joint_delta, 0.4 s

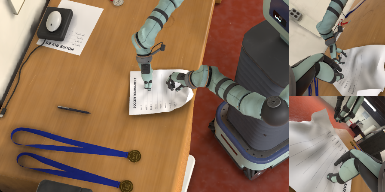R joints 42 47 -37 79 98 -64 -23, 548 -226 766, 1 1 -100, 52 86 1, 17, tips 14 18 104, 13 59 106, 5 36 61. L joints 90 26 -94 91 53 -39 57, 494 -112 851, 19 -6 -98, -45 88 -14, 4, tips 13 -31 104, 18 -48 106, 3 -47 105. Torso joints 229. Camera 953 576 2253, -21 -45 -87, -85 52 -6

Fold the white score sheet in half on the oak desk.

R508490498483511491480499t499501500i500500500m500500499 L489500499496489505497501t500500500i500500500m500499500
